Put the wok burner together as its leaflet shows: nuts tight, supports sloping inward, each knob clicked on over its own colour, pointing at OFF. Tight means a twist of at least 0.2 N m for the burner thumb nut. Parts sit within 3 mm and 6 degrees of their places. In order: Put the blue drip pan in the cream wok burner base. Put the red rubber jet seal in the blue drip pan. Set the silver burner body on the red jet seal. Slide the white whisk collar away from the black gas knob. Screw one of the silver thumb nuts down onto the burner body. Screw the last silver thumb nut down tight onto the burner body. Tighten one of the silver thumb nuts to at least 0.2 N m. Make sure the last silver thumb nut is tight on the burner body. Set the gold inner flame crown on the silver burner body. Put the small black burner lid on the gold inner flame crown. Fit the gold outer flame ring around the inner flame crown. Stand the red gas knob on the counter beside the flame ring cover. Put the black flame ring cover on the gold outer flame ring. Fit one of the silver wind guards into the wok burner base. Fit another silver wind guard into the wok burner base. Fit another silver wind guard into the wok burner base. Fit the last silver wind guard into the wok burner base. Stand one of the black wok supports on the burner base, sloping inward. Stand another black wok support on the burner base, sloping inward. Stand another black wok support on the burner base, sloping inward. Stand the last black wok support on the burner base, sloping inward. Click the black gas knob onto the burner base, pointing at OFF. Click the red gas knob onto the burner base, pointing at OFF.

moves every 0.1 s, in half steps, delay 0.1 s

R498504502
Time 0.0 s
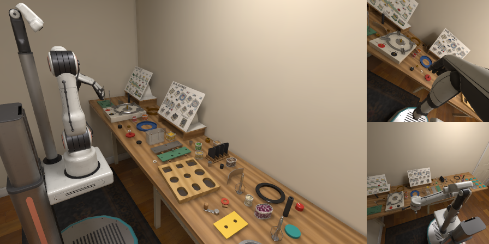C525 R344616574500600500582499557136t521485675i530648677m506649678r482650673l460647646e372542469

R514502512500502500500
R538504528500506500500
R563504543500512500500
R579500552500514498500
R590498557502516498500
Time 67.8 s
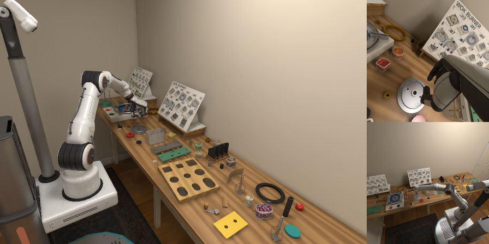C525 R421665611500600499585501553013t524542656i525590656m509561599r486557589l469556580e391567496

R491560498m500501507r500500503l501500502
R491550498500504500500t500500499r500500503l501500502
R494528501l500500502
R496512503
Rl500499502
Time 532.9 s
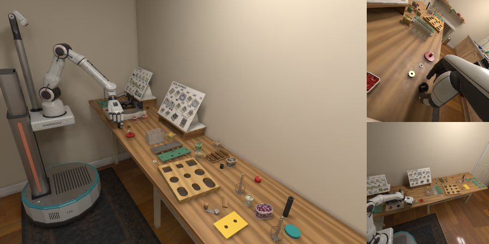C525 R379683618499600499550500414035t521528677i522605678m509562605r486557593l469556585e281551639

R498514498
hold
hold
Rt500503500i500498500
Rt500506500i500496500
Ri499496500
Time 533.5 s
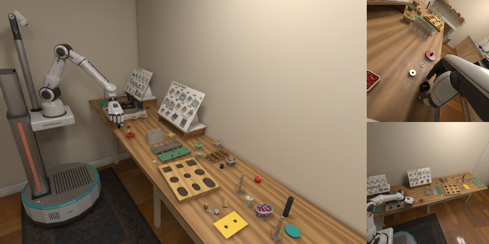C525 R379684618500600500550500414031t521531677i522604678m509562605r486557593l469556585e282552639

Rt500505500i499496500
Rt500504500i500495500
Rt500504500i500495500
Rt500504500i500495500
Rt500504500i500495500
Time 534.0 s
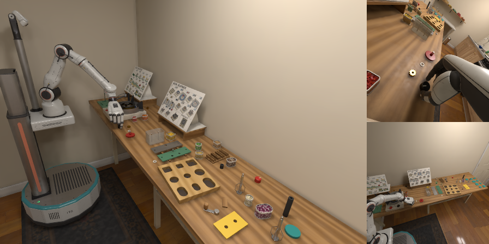C525 R379684618500600500550500414022t521537677i522598678m509562605r486557593l469556585e282552639

Rt500504500i500495500
Rt500504500i500494500
Rt500504500i500494500
Rt500503499i500496499
Rt501510497i501490497m500500497r500501497l501500498
Rt501517495i502483495m500500495r500500496l501501496
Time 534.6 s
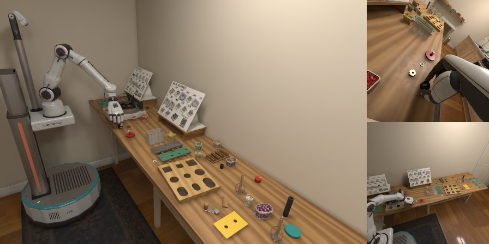C525 R379684618500600500550500414015t521541677i522593679m509562605r486557593l469556585e282552639

Rt501520494i502481494r500500496
Ri503480494m500500495r500500496l501501496
Rt502520495m500500496r500500496l501501497
Rm500500496r500501496l501501497
Rm500500496r500501496l500501497
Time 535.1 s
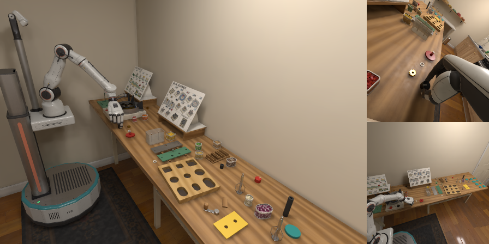C525 R379684618500600500550500414013t521543676i522591678m509562597r486557586l470558578e282552639

R498506500m500500496r499501496l500500497
R498484498m500500496r499501496l500501497
R498458498m500500496l500501497
R498432498
R496420501m500502498r500502498l500500498
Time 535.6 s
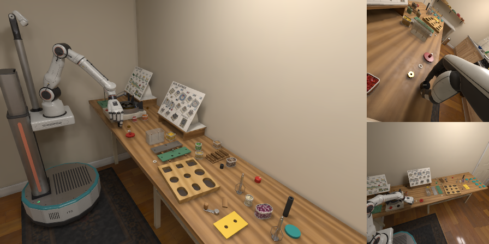C525 R379678618500600499550500414013t521543676i522592678m509562591r486559581l469559574e278550638

R493412505500502500500
R486416515500506500500
R470430536500512502500
R456452557500518502500
R446476573500522502500
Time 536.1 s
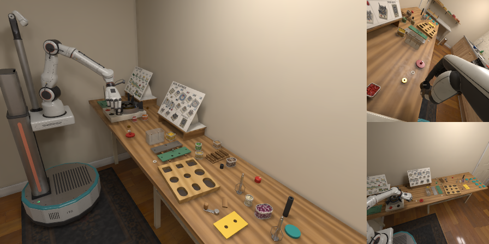C525 R376654621501600499546499411014t521543676i522592678m509564589r486560579l469559572e263545638

R444498580500524502500
R443508586500526502500
R441512586501528504500
R440516582503528504500
R443524576503526504500
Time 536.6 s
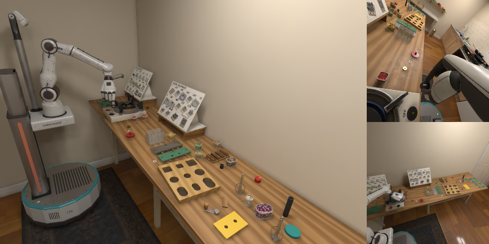C525 R361649643501600499524498403014t521543676i522592678m509564589r486560579l469559572e258544642

R458552557503518504500
R472578538503512504500
R485580517
R495562505
R500538498
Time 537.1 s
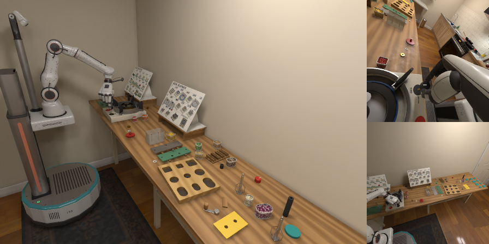C525 R351660656500600499508499400014t521543677i522592678m509564589r486560579l469559572e263546647

hold
hold
hold
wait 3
R498514500
R498518498
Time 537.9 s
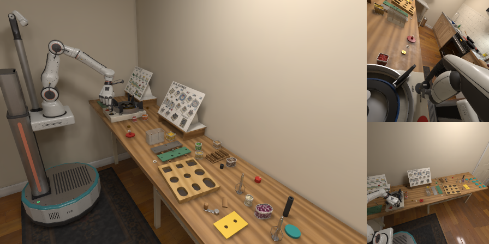C525 R351664656500600500509500400014t521543677i522592678m509564589r486560579l469559572e265546648

R498522498
R500522498
R500522498
R498522498
R498522498
